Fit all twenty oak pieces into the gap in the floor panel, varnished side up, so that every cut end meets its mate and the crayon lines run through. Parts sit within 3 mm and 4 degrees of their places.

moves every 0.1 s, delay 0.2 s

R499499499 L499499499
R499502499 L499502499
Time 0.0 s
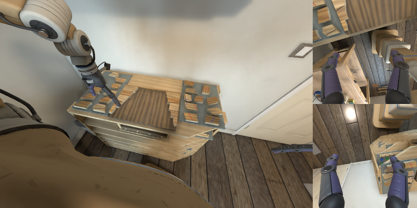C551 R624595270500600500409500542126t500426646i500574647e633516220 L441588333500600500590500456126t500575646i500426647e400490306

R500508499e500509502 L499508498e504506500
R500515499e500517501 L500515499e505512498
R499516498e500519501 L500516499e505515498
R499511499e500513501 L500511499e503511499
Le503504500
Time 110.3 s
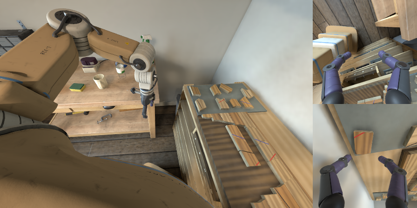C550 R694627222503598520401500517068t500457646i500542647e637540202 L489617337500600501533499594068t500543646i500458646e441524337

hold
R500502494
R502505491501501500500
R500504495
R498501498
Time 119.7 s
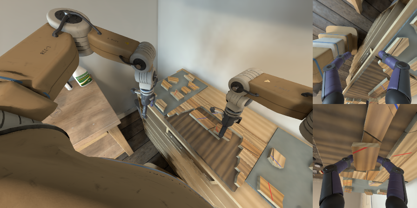C551 R588628310516598486564500577051t500466646i500534646e587540274 L490617336500600501533500594068t500543646i500458646e440524333

B510512456
B508510465
B505506477
B502503488
hold
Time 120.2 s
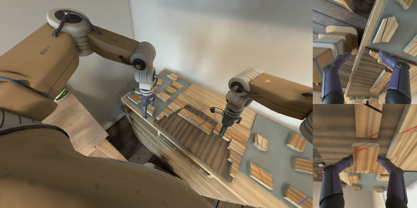C551 R588628310516598486564500577051t500466646i500534646e587540273 L490617335500600501533500594068t500543646i500458646e441524334

hold
hold
hold
R499501499
R498503500
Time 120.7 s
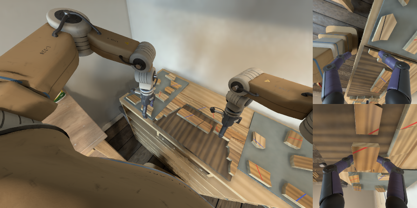C551 R588628311516598486564500577051t500466646i500534646e587540273 L490617336500600501533499594068t500543646i500458646e442524336

R499503499
R500501498e495499500
hold
hold
hold
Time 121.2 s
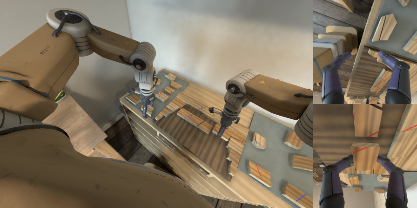C551 R587630311516598486564500577051t500466646i500534646e585541273 L490617336500600501533499594068t500543646i500458646e442524336

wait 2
R500502497
R500505497
R500510498501500500500
R500513498
R500513498
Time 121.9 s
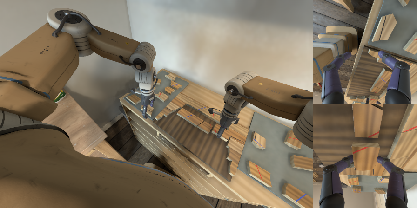C551 R587631311516598486564500577051t500466646i500534646e585542273 L490617336500600501533499594068t500543646i500458646e442524336

R499512498
R499510497
R500508497
R500504499
R498502499
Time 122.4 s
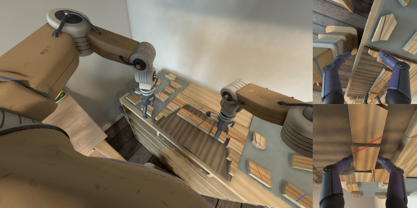C551 R587639311516598487564500577051t500466646i500534646e582547273 L490617336500600501533499594068t500543646i500458646e442524336

R498500498
R499499498
hold
hold
hold
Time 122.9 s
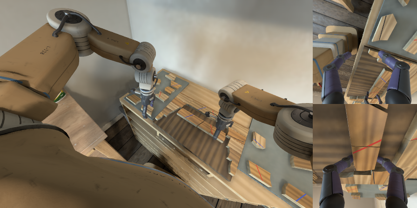C551 R587641312516598487564500577051t500466646i500534646e579549274 L490617336500600501533499594068t500543646i500458646e442524336

Rt500510498i500486497 L500499499501502501500t500498500i500503500
Rt500501500i500499500 L500499499501504502500t500492499i500512499
R500495497t500498500i500502500 L499500499502508504500t500497500i500504500e512494498
R500490497t500496500i500504500 L498501499504511505500t500490499i500514498e518490496
R500485496500497500500t500492500i500507500 L499501499505515507500t500500501i500498501
R499481496501492501500i500507500 L500501499506517508500
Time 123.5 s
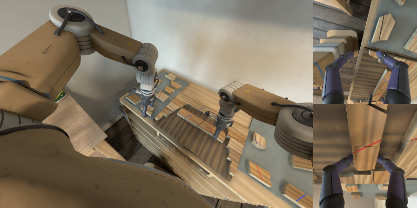C551 R587640313516598487564500577055t500464646i500536646e579548274 L489617336496600503541499591056t500538646i500465646e445523335

R499482495501486502500i500504500 L501502501507518507500i500494501
R499486495501480503500t500499500e519482496 L502502503508518507500t500502500
R498491496501474504500e517482496 L504502504509518506500
R497495496501470505500e516486495 L506501504509518506500
R497498496500468505500 L509502505509518506500
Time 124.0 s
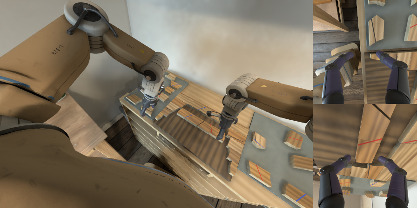C551 R586632312515599493543500590068t500457646i500542646e589540272 L489619338486597519568496573057t500537646i500463647e456520333

R497498497500469505500 L511502505509517505500
R497498498499469505500 L512503505509518504500
R497497498499469505500 L514502505509518503500
R496497497498469505500 L517502504510518502500
R497497498498469504500 L519502503510519502500
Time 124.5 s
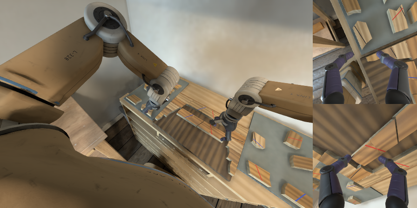C551 R585632311508600500484502599068t500457646i500542646e596535269 L495621342487591539589494545058t500538646i500463647e467522329

R497497498497469504500 L521502502510519502500
R497497498496468504500 L524503501511519501500
R496497499496468503500 L526503500511519500500
R496497499496469503500e490503505 L526503498510518499500
R496497499496469502500e488505505 L527503495510518498500
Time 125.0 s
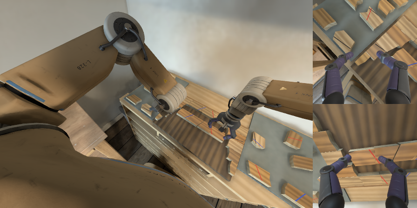C551 R583631311501600497431503573068t500457646i500542646e597532269 L507623345501582558599492509058t500538646i500463647e478525324

R496497498495469501500e484505507 L529504493510519498500e510517494
R495497498495468501500e481505508 L531504491510519497500e506524498
R494498498495468500500e480506508 L532504488510519496500e501527500
R495497498495468499500e478505508 L533503485510519496500e500527501
R495497498495468499500e479505508 L532503483510519496500e498524501
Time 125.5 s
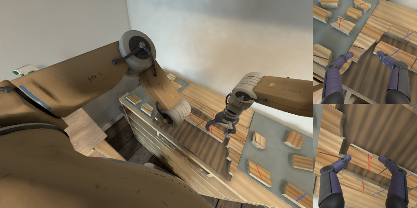C551 R582630311502599489402504521068t500457646i500542646e591532272 L524625343525570567596491473058t500538646i500463647e485532319

R495497498495469498500 L530503481509518495500e497519503
R495498497495468498500 L528503479508517495500e497514502
R496497497495468497500e482502504 L521503482506514495500e498506501
R496497497496469497500 L514503487504510496500e501500500
R495498497496469496500e487501502 L508503492502506498500e501498500
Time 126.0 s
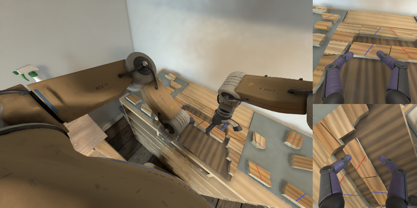C551 R580629311513598484408506461068t500457646i500542646e580533275 L542627334551556565582492443058t500538646i500463647e485545319

R495497498497469496500 L504502496500503499500e499498501
R495498496497469495500e493497501 L501502498e499498502
R496497496498468495500e496497500 L499501499e499499501
R496497497498468495500e499495500 Le499499501
R497497497499468495500e503496499
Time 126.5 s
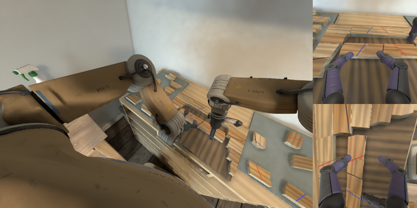C551 R577628311529595490446508416068t500457646i500542646e575531276 L546629331558553562577492436058t500538646i500463647e485546319

R496498497499469495500
R496498496500468495500
R496497496501469495500e509495498 L499498499
R496497496501468495500e511498498
R496498497502468495500e515501497
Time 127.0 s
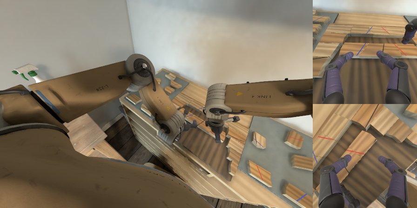C551 R576627310538592510505509400068t500458646i500542646e576527275 L546629332558553562577491436058t500538646i500463647e484546319

R496498497503469495500e514501497
R496498496503469495500
R497499496503471496500e517499495
R498500497502477497500e523505493
R499501498502483499500
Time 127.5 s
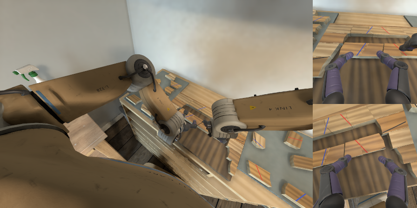C551 R573627310533587535560509421068t500458646i500542646e583526274 L546630332558553562577491436058t500538646i500463647e484546319

R500503498501490499500
R500503498501495499500e509508497
hold
R499500499
hold
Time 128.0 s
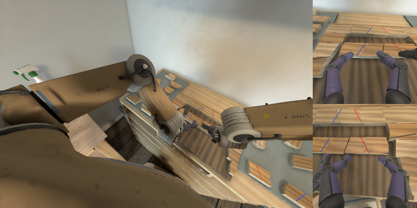C551 R573628309526586544577509437068t500458646i500542646e591529271 L546629332558553562577491436058t500538646i500463647e484546319

R499499499
hold
hold
R499498500
R499498501
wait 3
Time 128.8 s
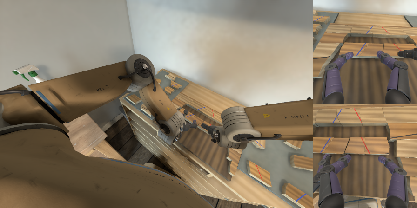C551 R573628310526586544577509437068t500458646i500542646e591529271 L546629332558553562577491436058t500538646i500463647e484546319

R499499499
R498500499
hold
R499499499
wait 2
R499502498t500505500i500495500 L499502499
R499506498 L498506500501501499500e500502500
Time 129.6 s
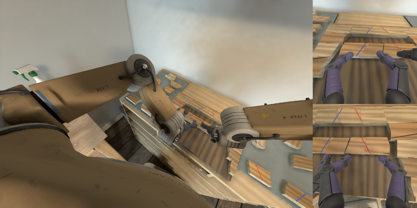C551 R572629310526586544577509437068t500458646i500542646e591530272 L546629332558553562577491436058t500538646i500463647e484546319

R499511499499500500500t500505500i500495500e505515499 L497510500e498506500
R499515499t500501500i500499500e508522498 L497514500e499508500
R500516498t500505499i500492499 L498516500500501500500e500509498
R500515498t500502500i500497500 L499515499e500509498
R501512501t500507499i500491499 L501511501e501507497
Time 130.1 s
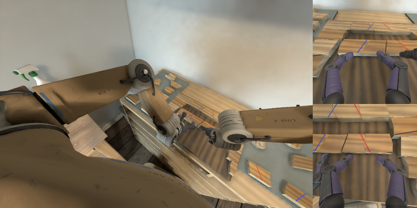C551 R572635310526586543577508437059t500463646i500538646e592536271 L545635332559552562576491436058t500538646i500463647e484549319

R504507505t500500501i500501501e508511496 L504507504e501504498
R507503508e513511493 L507503507e499503500
R509500510 L509500510e497502502
R511499511 L510498511e496502503
R511499511i500503501 L509498511e497502502
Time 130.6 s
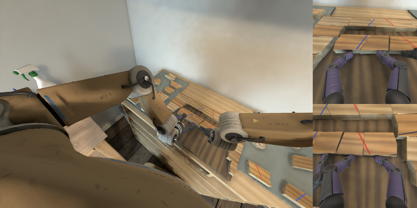C551 R575640313526586543577508437050t500466646i500532646e595543270 L548641335559552562576492435058t500538646i500463647e483554318

R510499511 L509498510e497503501
R509499510501500501500i500504501 L509498509e498504500
R507499507i500504500 L507499507e498504500
R505499505 L505499504e498504500
R504499504500500500500i500504500 L503499502e497504501
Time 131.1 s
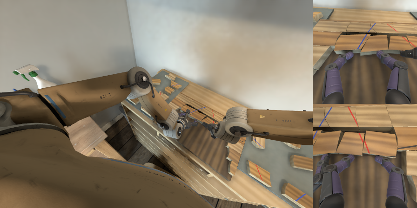C551 R580640319526586544577509437052t500465646i500533647e598542269 L553640341559552562576492435058t500538646i500463647e482556319

R502499502 L501499501e498503501
L500498500e499502500
Ri500502501 L500498500
hold
hold
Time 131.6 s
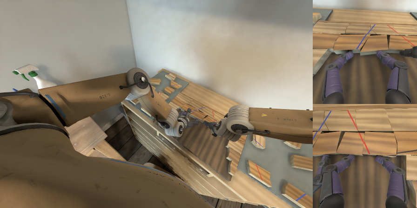C551 R582640320526586543577509437054t500465646i500536646e598542268 L555641342559552562576491435058t500538646i500463647e481557319

Ri500501501 Li500499500
hold
hold
L500499500
hold
Ri500500501
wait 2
R500500500 L501498500500499500500
R501500501i500501500 L501498501e497505501
